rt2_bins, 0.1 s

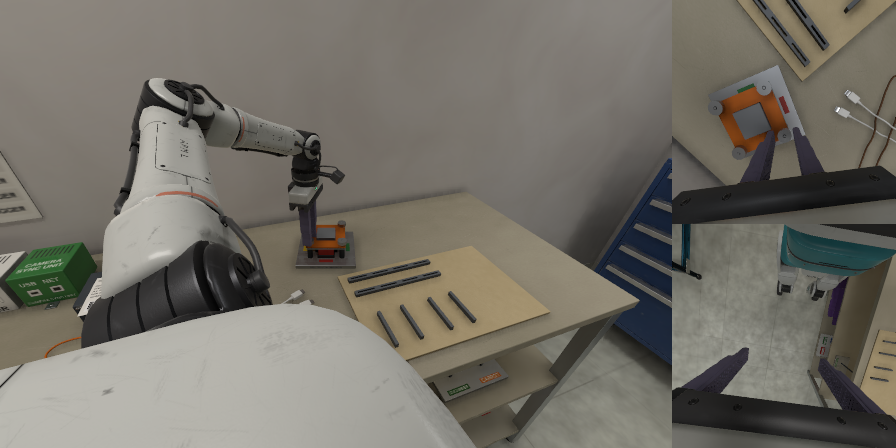R 371 -104 1205, 0 0 -100, 0 100 0, 128. L 253 713 934, 0 0 -100, -56 -83 0, 33. Base. Head 70 33. Camera 101 84 1394, 29 79 -54, 94 -34 0

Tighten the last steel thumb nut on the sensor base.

0 128 128 128 128 128 128 0 128 128 128 128 128 171 189 128 128 128 128 128
